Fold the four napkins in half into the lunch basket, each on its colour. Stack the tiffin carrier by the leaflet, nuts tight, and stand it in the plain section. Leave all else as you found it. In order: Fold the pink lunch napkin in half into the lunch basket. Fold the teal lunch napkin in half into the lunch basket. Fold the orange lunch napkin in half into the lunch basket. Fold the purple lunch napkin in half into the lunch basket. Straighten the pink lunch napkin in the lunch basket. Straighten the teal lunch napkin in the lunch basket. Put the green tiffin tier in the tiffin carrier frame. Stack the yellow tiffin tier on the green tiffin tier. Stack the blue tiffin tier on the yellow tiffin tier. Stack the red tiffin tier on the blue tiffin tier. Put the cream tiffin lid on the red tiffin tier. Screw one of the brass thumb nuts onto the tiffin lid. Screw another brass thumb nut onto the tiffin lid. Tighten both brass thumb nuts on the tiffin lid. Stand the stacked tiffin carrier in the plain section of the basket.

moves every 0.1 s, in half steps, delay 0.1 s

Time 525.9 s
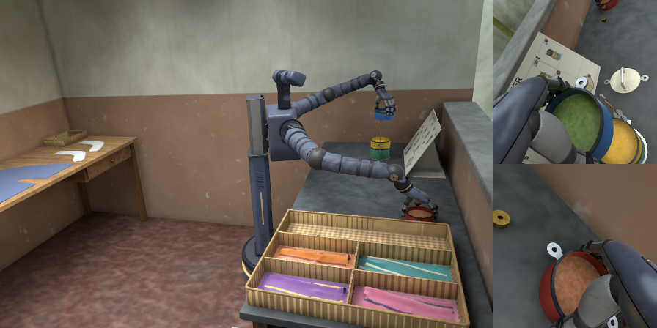C520 R661705617500600499599500485096t515491623i521609621m504610624r487608621l471606601e563647648 L685644812495600496468503595096t515508623i521392622m504391625r487394622l472397603e619624876

Rm502482502r502486503 L502532501
L500532500
L500520500
hold
hold
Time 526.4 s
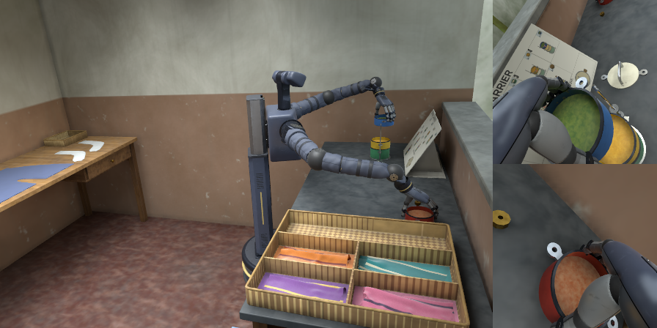C520 R661705617500600499599500486096t515491623i521609621m503610624r487608621l471606601e563647647 L685652812495600495468503595096t515508623i521392622m504391625r487394622l472397603e619628878

hold
hold
L491500498
L484502498500498497500
L484502501
L488500503
